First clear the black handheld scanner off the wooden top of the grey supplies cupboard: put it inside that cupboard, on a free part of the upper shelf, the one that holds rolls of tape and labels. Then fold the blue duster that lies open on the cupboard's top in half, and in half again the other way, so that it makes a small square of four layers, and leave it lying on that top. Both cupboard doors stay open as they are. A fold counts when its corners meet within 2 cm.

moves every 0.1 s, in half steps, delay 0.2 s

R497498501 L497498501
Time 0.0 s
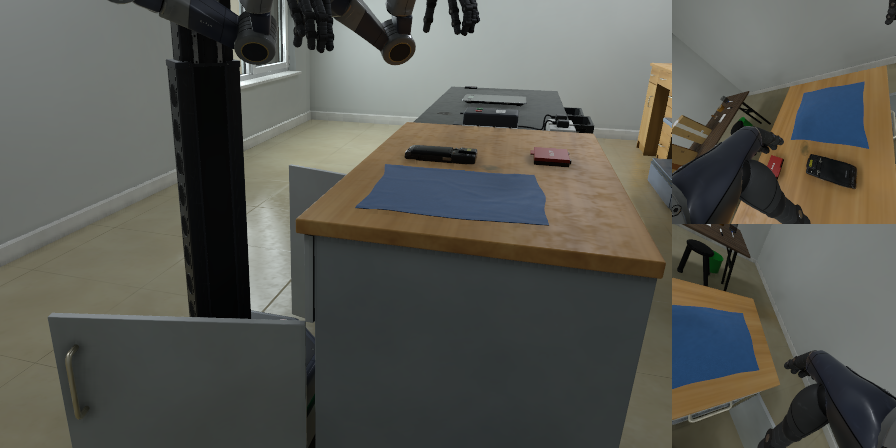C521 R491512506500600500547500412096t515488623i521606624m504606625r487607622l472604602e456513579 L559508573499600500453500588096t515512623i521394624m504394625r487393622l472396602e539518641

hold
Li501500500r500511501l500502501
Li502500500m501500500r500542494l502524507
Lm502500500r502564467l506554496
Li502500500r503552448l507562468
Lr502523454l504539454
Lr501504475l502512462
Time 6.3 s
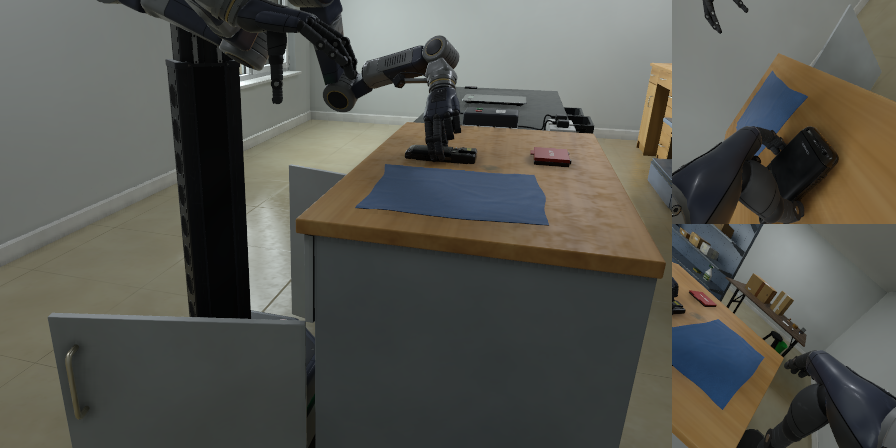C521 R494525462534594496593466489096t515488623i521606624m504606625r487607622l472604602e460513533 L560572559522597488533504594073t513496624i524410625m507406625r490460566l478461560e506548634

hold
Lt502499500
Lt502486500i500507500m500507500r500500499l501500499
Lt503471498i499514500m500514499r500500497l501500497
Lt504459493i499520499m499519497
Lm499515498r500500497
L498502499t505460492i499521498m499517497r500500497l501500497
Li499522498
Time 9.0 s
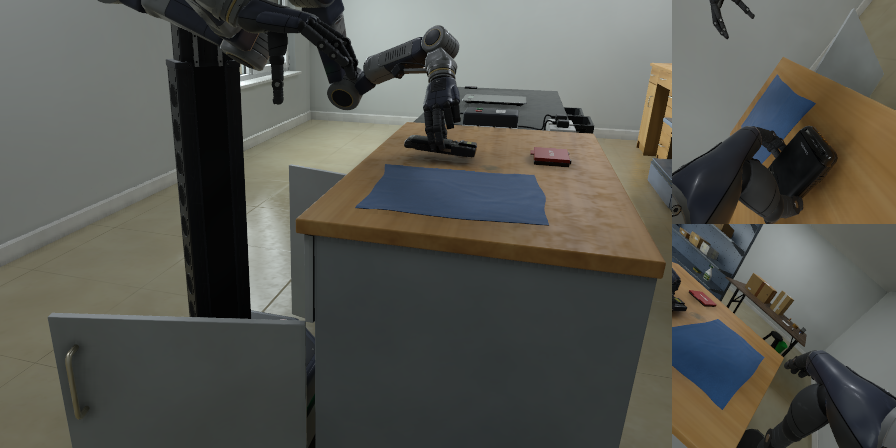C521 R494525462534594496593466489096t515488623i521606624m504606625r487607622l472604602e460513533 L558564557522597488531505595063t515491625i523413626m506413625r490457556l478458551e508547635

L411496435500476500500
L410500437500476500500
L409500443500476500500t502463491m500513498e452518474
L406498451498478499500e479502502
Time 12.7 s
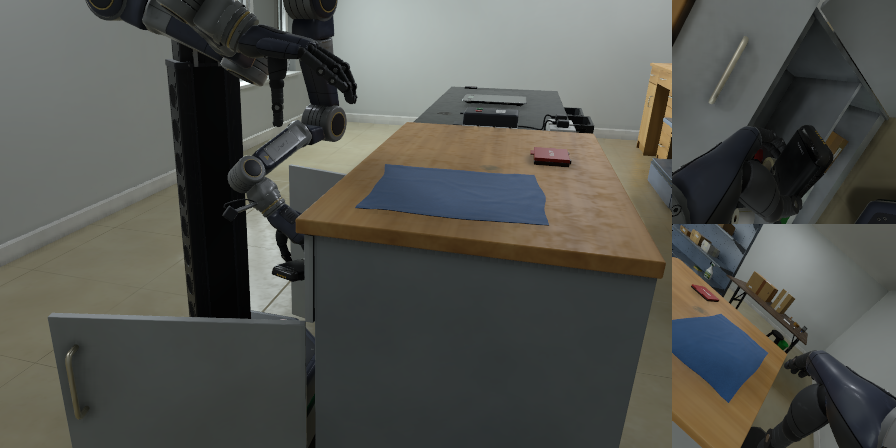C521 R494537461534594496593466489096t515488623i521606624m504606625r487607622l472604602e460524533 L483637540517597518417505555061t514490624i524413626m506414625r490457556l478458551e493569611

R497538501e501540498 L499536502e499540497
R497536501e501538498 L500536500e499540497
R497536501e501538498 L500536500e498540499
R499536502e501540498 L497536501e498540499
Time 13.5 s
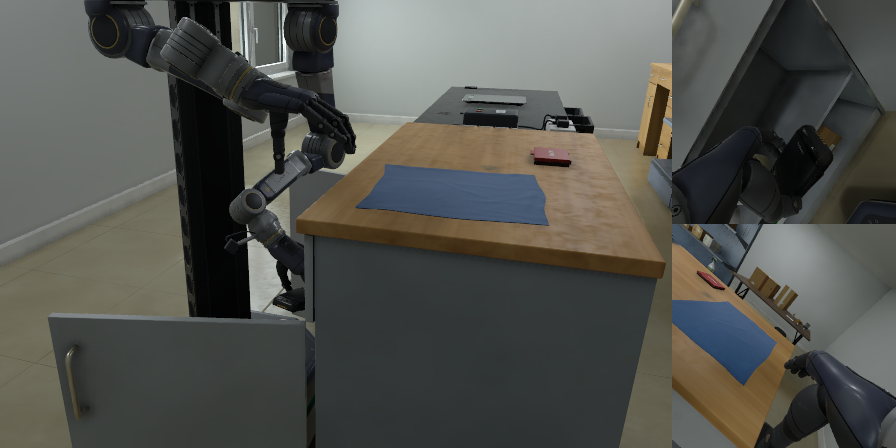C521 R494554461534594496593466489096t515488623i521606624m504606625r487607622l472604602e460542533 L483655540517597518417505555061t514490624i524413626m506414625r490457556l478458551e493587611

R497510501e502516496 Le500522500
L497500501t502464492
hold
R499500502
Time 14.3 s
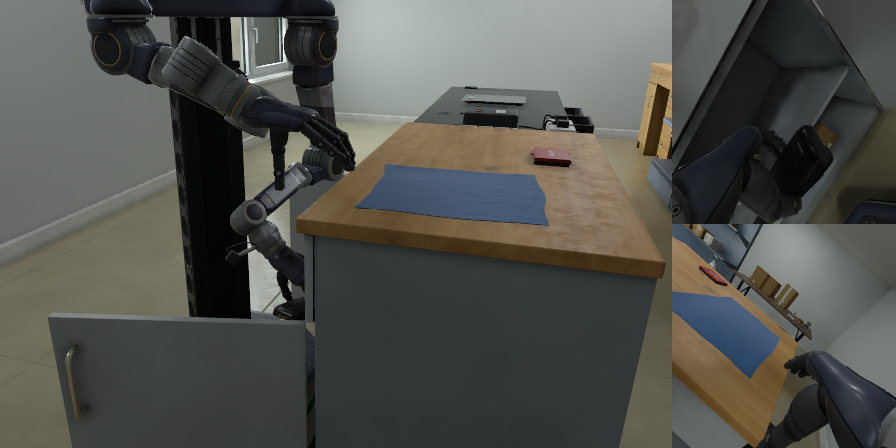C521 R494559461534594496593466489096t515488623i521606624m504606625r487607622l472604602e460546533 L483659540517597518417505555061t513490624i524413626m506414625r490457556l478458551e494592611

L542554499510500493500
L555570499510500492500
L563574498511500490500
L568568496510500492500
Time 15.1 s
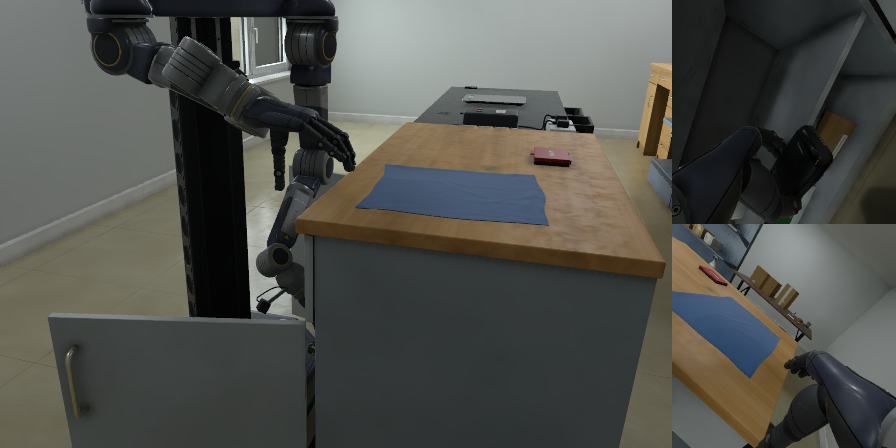C521 R494559461534594496593466489096t515488623i521606624m504606625r487607622l472604602e460546533 L507682539526591531417504555061t513490624i524413626m506414625r490457556l478458551e485593602

L585508477
L585508477
L582508478496502500500
L575510479493502501500t504464492i497522497m501515498
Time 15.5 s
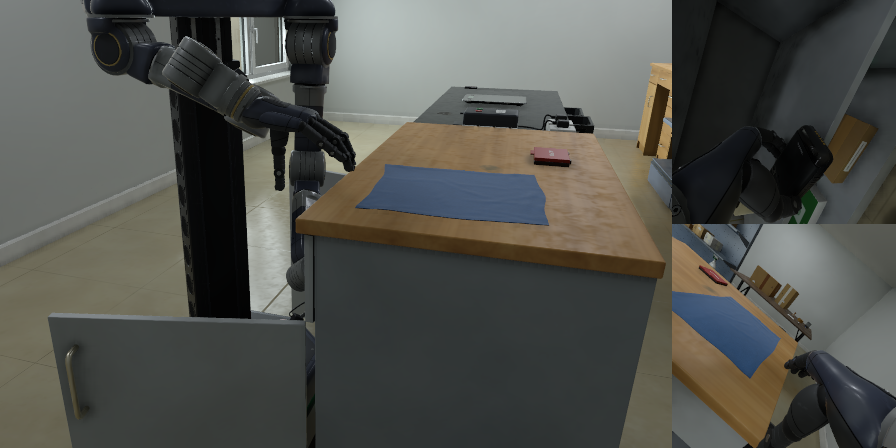C521 R494559461534594496593466489096t515488623i521606624m504606625r487607622l472604602e460546533 L525686534526591532417504555061t513490624i524413626m506413625r490457556l478458551e483593595

L552514486487500505500
L524516496482500510500
L508514501482500510500
L501512503483500508500
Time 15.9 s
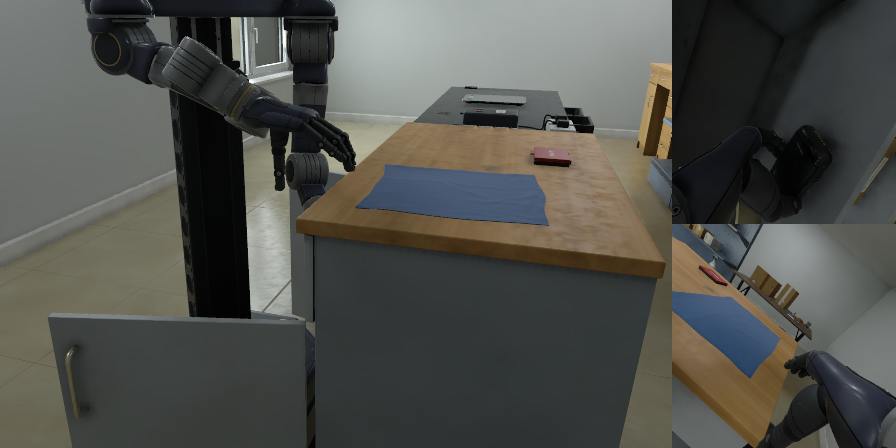C521 R494559461534594496593466489096t515488623i521606624m504606625r487607622l472604602e460546533 L539690531522594526417505555062t513490624i524413625m507413625r490457556l478458551e484592589

hold
Lt505462492i498520498m500513500
hold
L500508504
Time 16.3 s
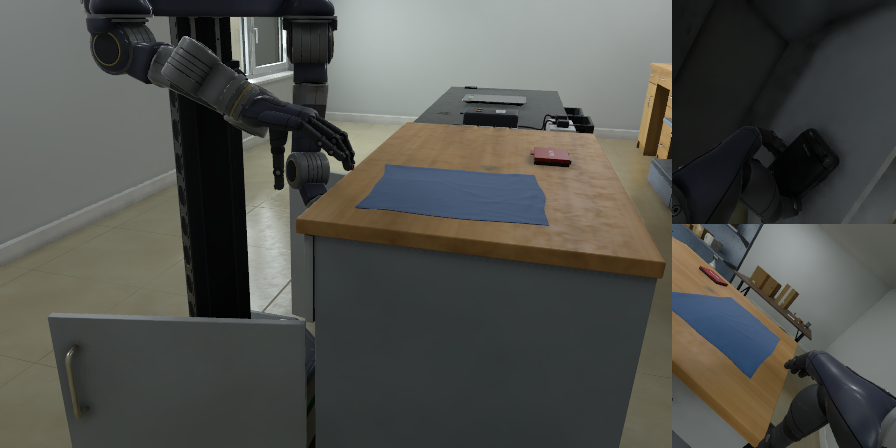C521 R494559462534594496593466489096t515488623i521606624m504606625r487607622l472604602e460546533 L539691530519597518417506555062t512492624i523414625m507414624r490457556l478458551e484592591

hold
L500510504t505467495i499517499m500512500
L501506503t502486499i500507500m500505500
L499500502t500501500i500499500m500499500
L499500502499500502500t500502500i500498500m500498500
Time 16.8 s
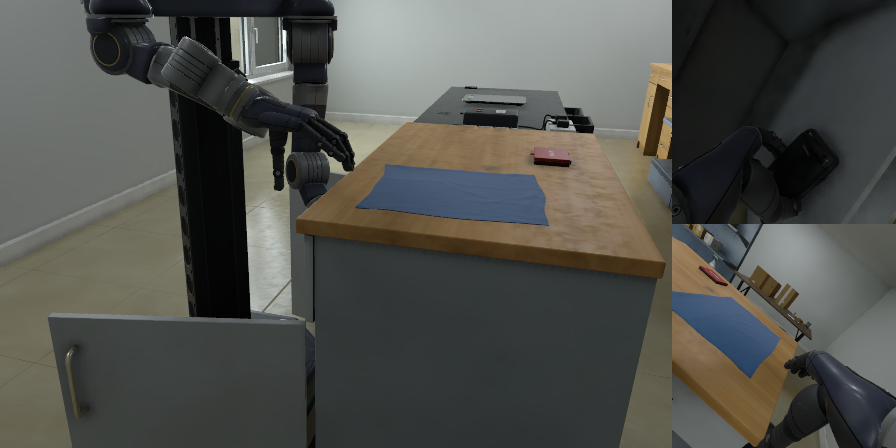C521 R494559461534594496593466489096t515488623i521606624m504606625r487607622l472604602e460546533 L539691530519597518417506555062t512492624i522414625m507414624r490457556l478458551e484593591

Lt500502500i500497500m500497500
Lt500503500i500496500m500496500
Lt502511500i500490500m500490501r500502504l501502502
Lt503514500i501487500m500487501r500501503l501502503
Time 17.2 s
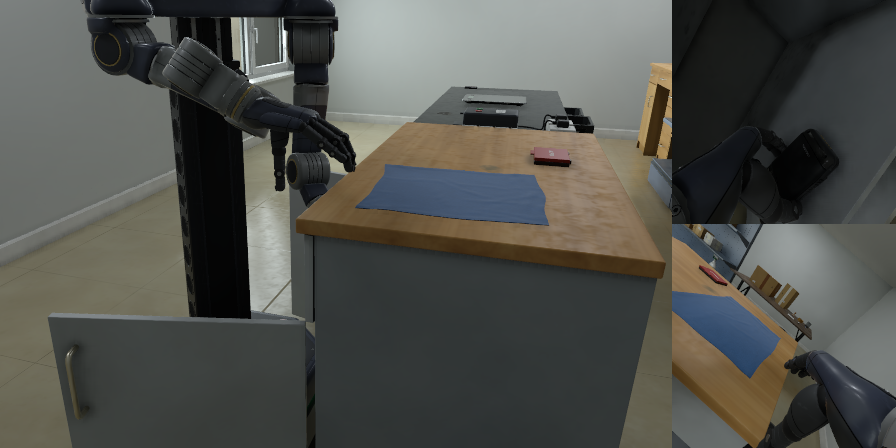C521 R494559461534594496593466489096t515488623i521606624m504606625r487607622l472604602e460546533 L539692530518597518416506555069t512495624i523411625m507411624r490457556l478458551e484593592

Lt503509500i501493500m499492500r500502507l501502506
L500492500t502502500m499498500r500500504
L500484500t501498500r500500504
L497474501m500501500r500500502l500500502
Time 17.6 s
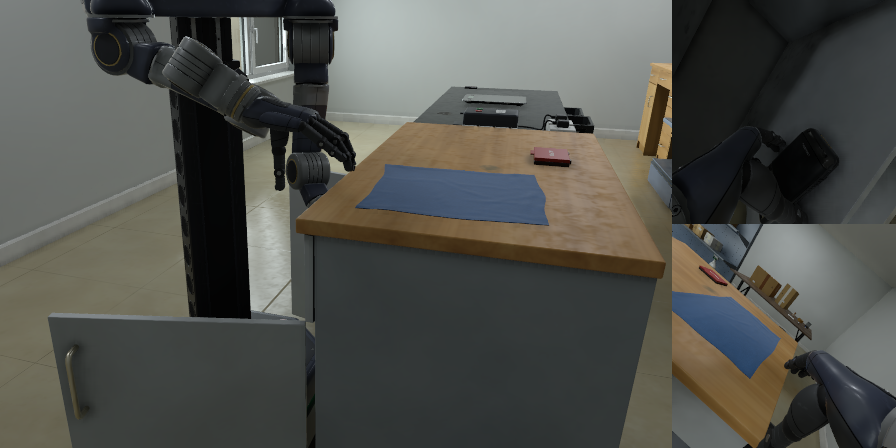C521 R494559461534594496593466489096t515488623i521606624m504606625r487607622l472604602e460546533 L539691530518597518416506555093t514508624i523400626m507399625r490459561l479461555e484593592

L492470503r500500502l500500502
L462474511
L427482522r500501501
L409488527r500501501l500500501
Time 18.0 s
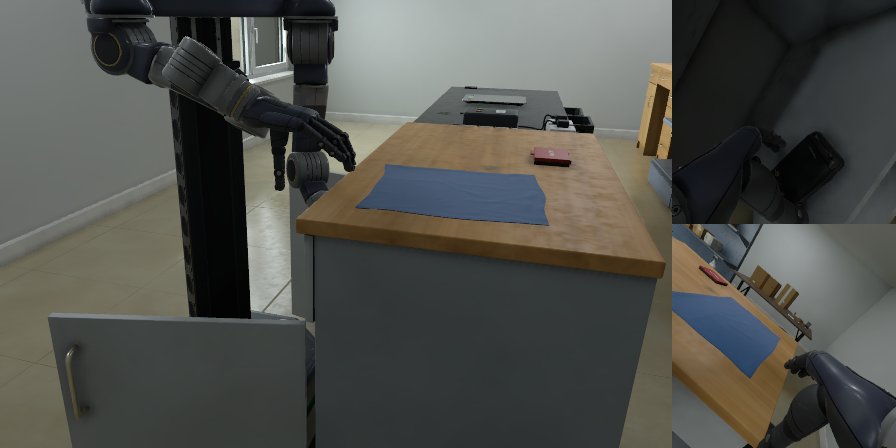C521 R494559461534594496593466489096t515488623i521606624m504606625r487607622l472604602e460546533 L538686531518597517416506554090t515506624i523401626m506401625r490458564l479461558e484593599

L404492527
L404490527r500501501
L405486525
L411472521
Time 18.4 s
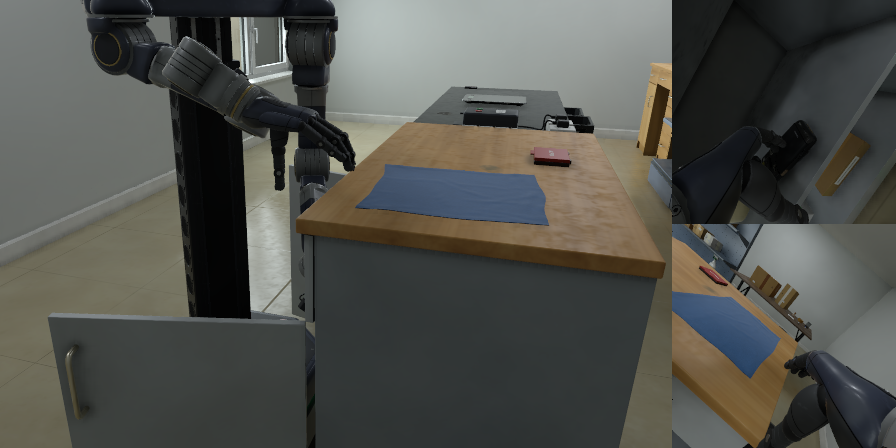C521 R494559461534594496593466489096t515488623i521606624m504606625r487607622l472604602e460546533 L518683536518597517417506555090t515506624i524401626m506401625r490459565l478461559e487593610

L418452516
L430434508
L445420501
L452414498
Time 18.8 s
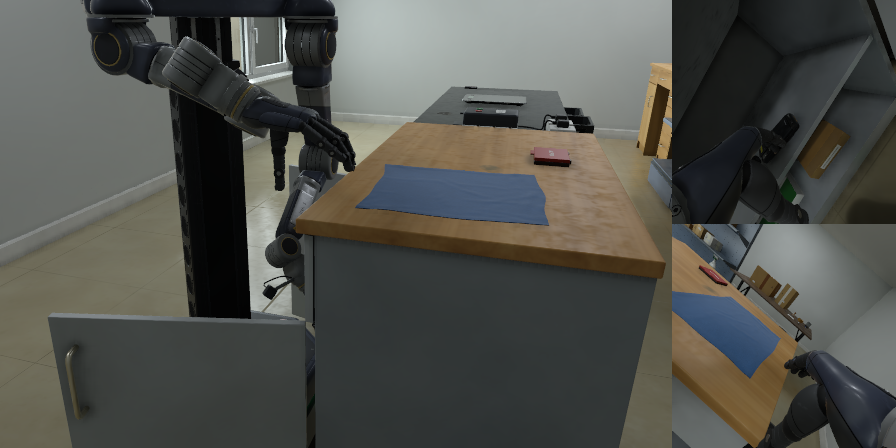C521 R494559461534594496593466489096t515488623i521606624m504606625r487607622l472604602e460546533 L499675540518597517417506555090t515506624i524401626m506401625r490460566l478461560e491592614

L456412495
L462424496
L470442498
L483466499
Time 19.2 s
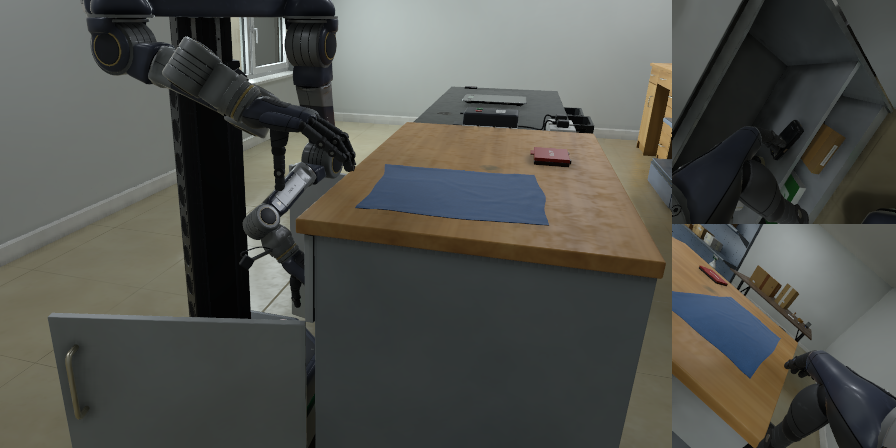C521 R494559461534594496593466489096t515488623i521606624m504606625r487607622l472604602e460546533 L488657540518597517417506555090t515506624i524401626m506401625r490460566l478461560e493591615

hold
L498498499
hold
hold
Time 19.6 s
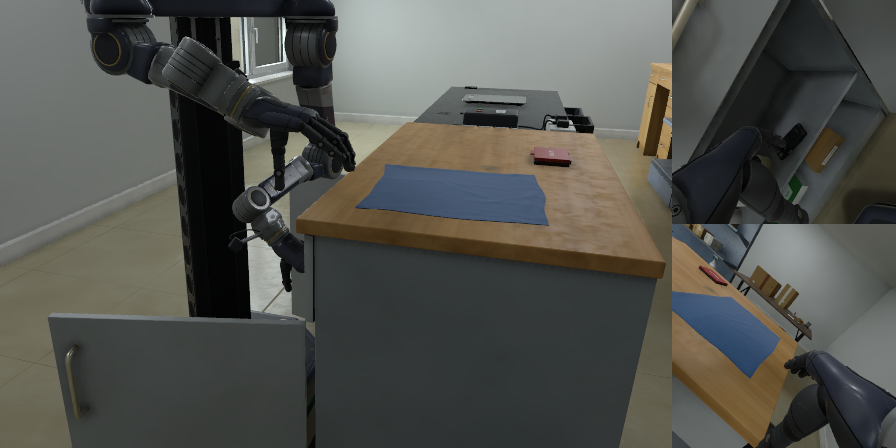C521 R494559461534594496593466489096t515488623i521606624m504606625r487607622l472604602e460546533 L485651540518597517416505555090t515506624i524401626m506401625r490460566l478461560e493592614

hold
hold
L501500498
hold
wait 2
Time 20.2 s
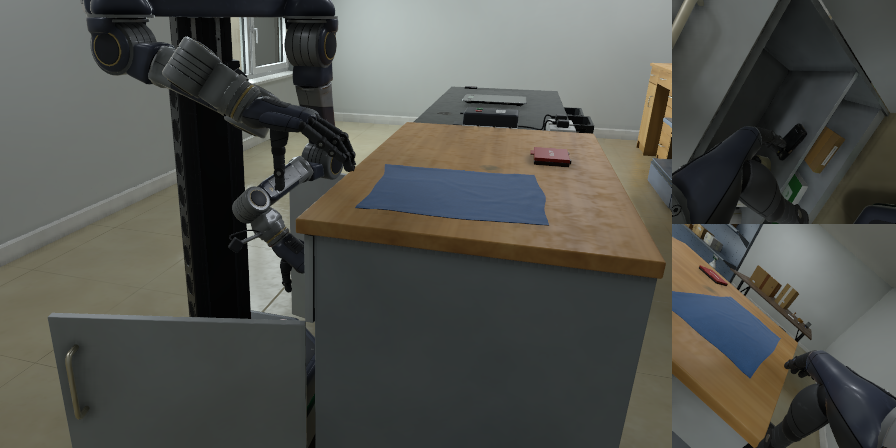C521 R494559461534594496593466489096t515488623i521606624m504606625r487607622l472604602e460546533 L486651540518597517416505555090t515506624i524401626m506401625r490460566l478461560e492592614

R497496501 L499496502
R497488501e501488498 L499488502e505490498
R499474502e500474500 L499474502e504474495
R499460502e500462500 L499460502e501462498
R497450501e501456498 L499450502e500458500
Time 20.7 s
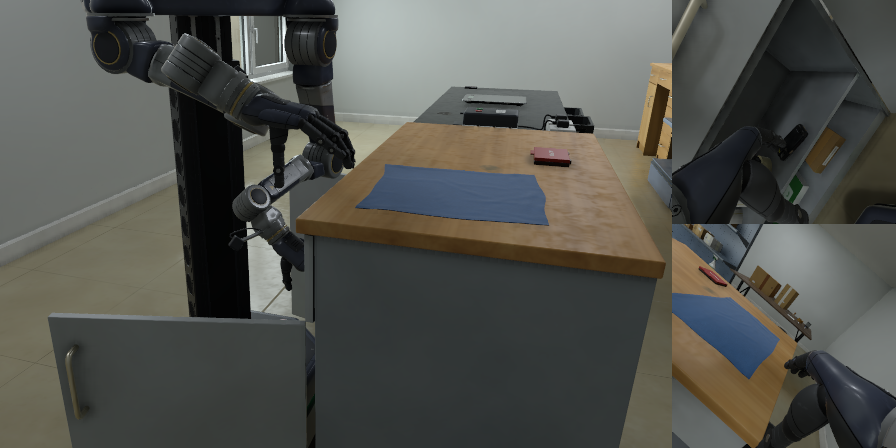C521 R494556461534594496593466489096t515488623i521606624m504606625r487607622l472604602e460543533 L486648540518597518416505555090t515506624i524401626m506401625r490460566l478461560e493589613

R497448501e502454496 L498448499e500458500
R499454502e501458498 L498456499e498460499
R499460502e498462499 L499462502e498460499
R499460502e498460499 L499460502e500460500
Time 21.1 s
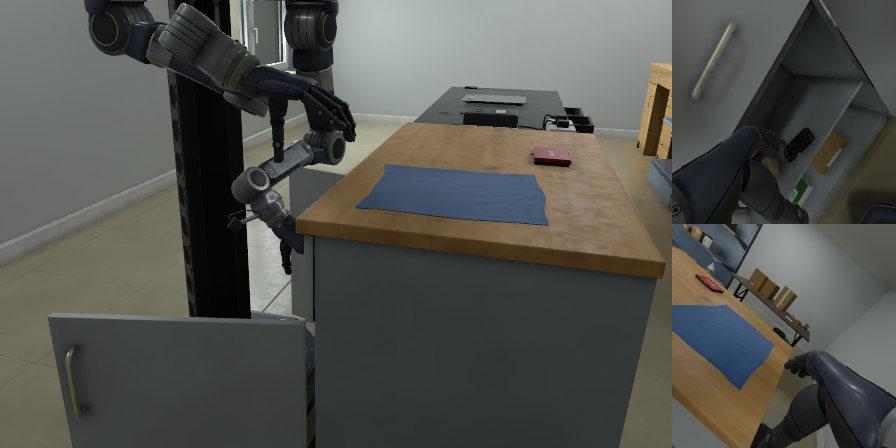C521 R494545461534594496593466489096t515488623i521606624m504606625r487607622l472604602e461533533 L486637540518597517416505555090t515506624i524401626m506401625r490460566l478461560e493580614

R497458501e501458498 L500458500e501460498
R497458501e501460498 L500458500e499460497
R499460502e498460499 L497460501e498460499
R499462502e500462500 L497462501e498460499
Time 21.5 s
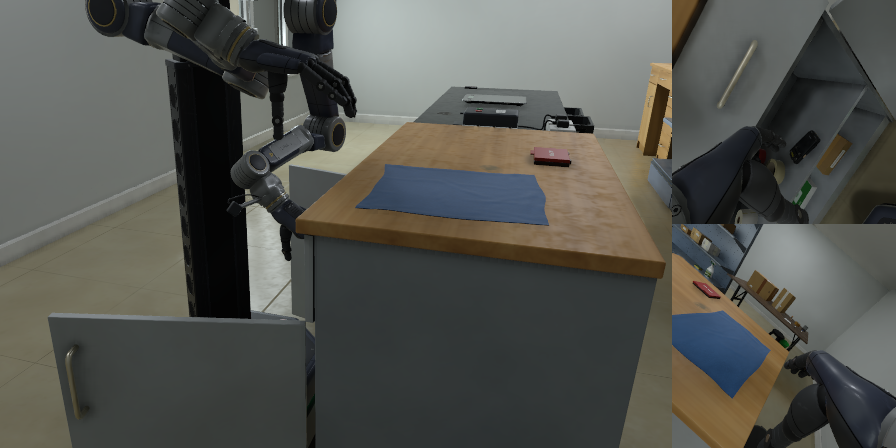C521 R494536461534594496593466489096t515488623i521606624m504606625r487607622l472604602e461524532 L486628540518597518416505555090t515506624i524401626m506401625r490460566l478461560e493571614

R499468502e499464502 L499470502e499460497
R497482501e497476501 L499482502e499470497
hold
hold
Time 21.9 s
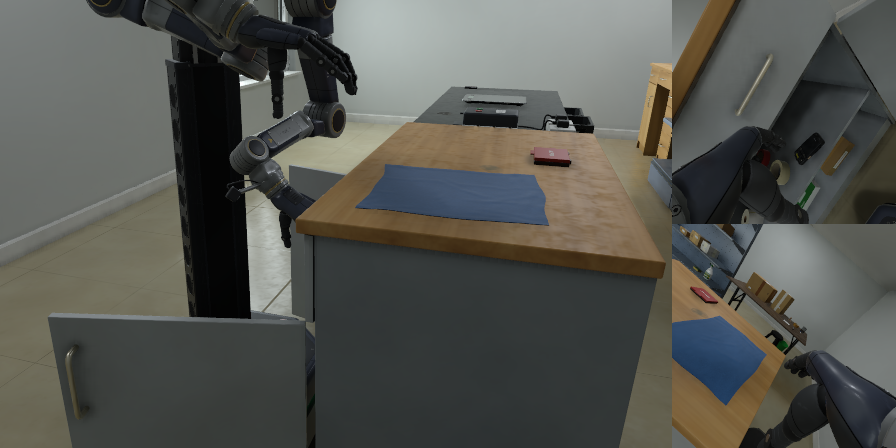C521 R494530461534594496593466489096t515488623i521606624m504606625r487607622l472604602e460517533 L486622540518597517416505555090t515506624i524401626m506401625r490460566l478461560e493563613

L500498500
hold
hold
Li500499500
Lt500501500i499498500m500499500r500501505l501501501
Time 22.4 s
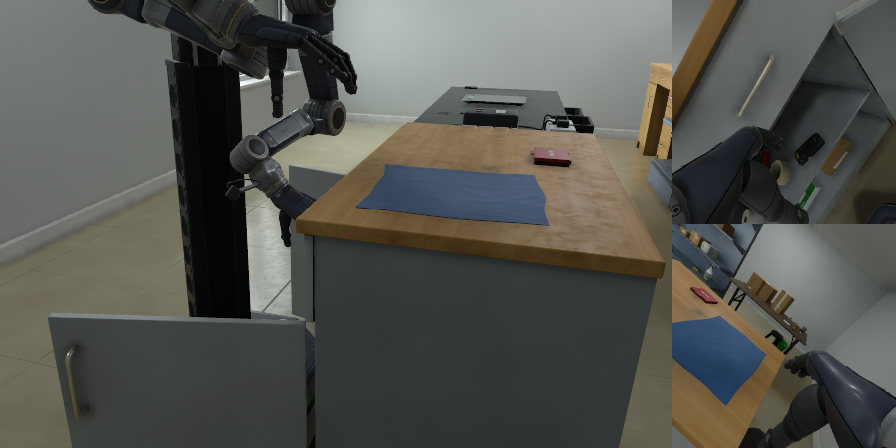C521 R494530461534594496593466489096t515488623i521606624m504606625r487607622l472604602e460517533 L486622540518597517416505555090t515506624i524401626m506401625r490460566l478461560e493563613

Lt500504499i498496499m499496500r499498527l502503513
Lt500505499i498495499m498494500r497473550l499491538
Lt500505499m498494500r496439549l493459547
Li499497499r498441529l491438530
Lr500458506l494445506
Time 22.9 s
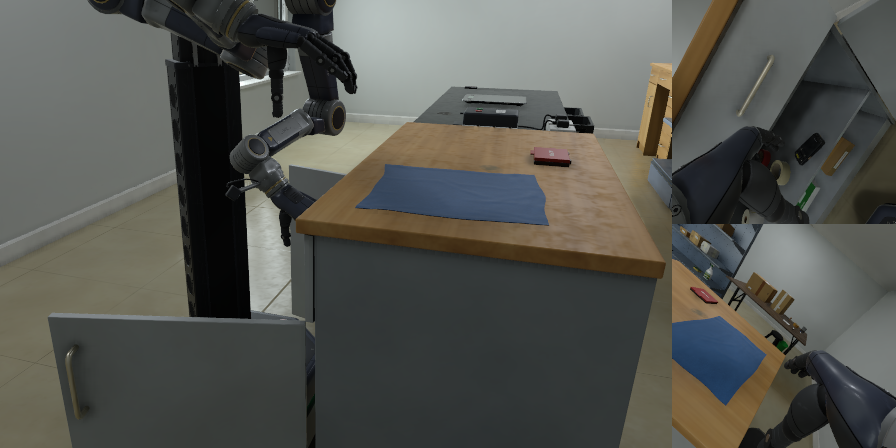C521 R494530461534594496593466489096t515488623i521606624m504606625r487607622l472604602e460517533 L486622540518597517416505555096t515510623i522395625m505396625r488450606l480461586e493563613

Lr501485498l499473495
Lr500492498l501489495
R499498502 Ll500495497
R502494501
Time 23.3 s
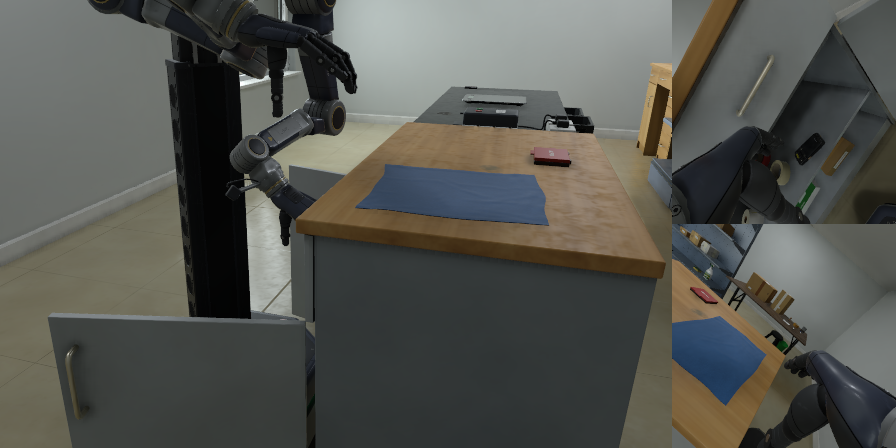C521 R494530461534594496593466489096t515488623i521606624m504606625r487607622l472604602e460517533 L486622540518597517416505555096t515512623i521397625m504394625r487396622l472400604e493563613

R508490497496500498500
R515482491494502499500e495506491
R524476487492502499500e492512488
R533470484491502496500e491510485
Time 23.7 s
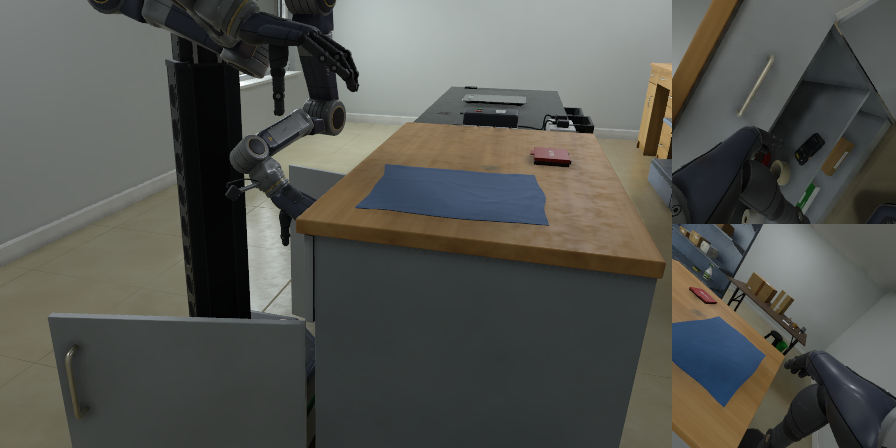C521 R496528460535594494593465489096t515488623i521606624m504606625r487607622l472604602e460517532 L486622540518597517416505555096t515512623i521397625m504394625r487393621l472397603e493563613

R542464486489502495500e490510484
R549462489487500494500e489512482
R558462493487500494500e488512479
R564464499489500495500e484516477 Ll500498499
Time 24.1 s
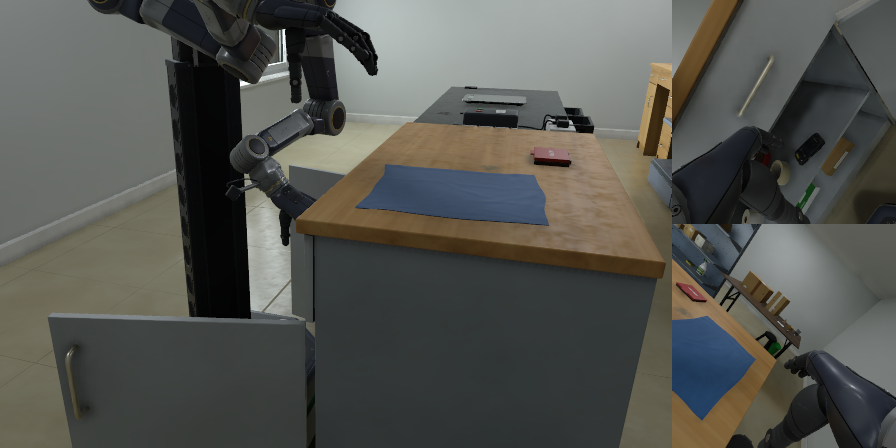C521 R504521457536592487592462491096t515488623i521606624m504606625r487607622l472604602e458519529 L486622540518597517416505555096t515512623i521397625m504394625r487393621l472397603e493563613

R570472505489500495500e482518476
R572482511492500494500e480518476
R575492519495498496500e478516475
R574508525497498497500e477516474
